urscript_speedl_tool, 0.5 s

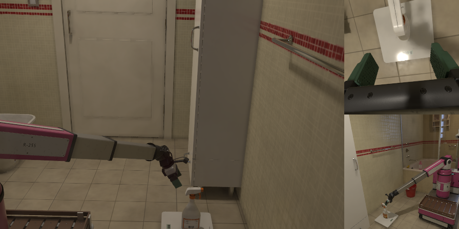R 60 958 1559, 50 87 0, 0 0 -100, 94. Camera 1302, 1 35 94, 100 -3 0

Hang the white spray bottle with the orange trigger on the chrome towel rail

speedl(in_tool([-0.003, 0.001, 0.032, 0.00, 0.00, 0.00]), a=5)
rq_move(0)
